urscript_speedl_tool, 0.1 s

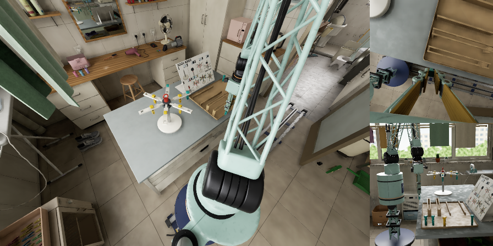R 325 655 660, 1 100 1, 69 -1 72, 19. Base. Camera 1643, 0 79 61, 100 0 0

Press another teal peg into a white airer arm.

speedl(in_tool([-0.003, -0.006, -0.076, 0.00, 0.00, 0.00]), a=5)
rq_move(255)
set_base([0.000, 0.000, 0.00])
